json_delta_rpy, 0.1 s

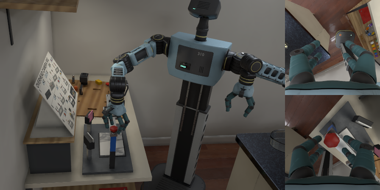R 601 -184 253, 1 0 -100, -10 -99 0, 52, tips 19 -34 131, 19 34 131, -19 34 131, -19 -34 131. L 361 301 400, 0 0 -100, 0 -100 0, 60, tips 19 38 131, 19 -38 131, -19 -37 131, -19 38 131. Base. Camera 1510 353 978, -81 -37 -46, -46 89 9

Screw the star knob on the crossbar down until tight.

{"right": {"position": {"x": 0.4, "y": -3.3, "z": 0.1}, "rotation": {"roll": 0.0, "pitch": 0.0, "yaw": 10.1}}}
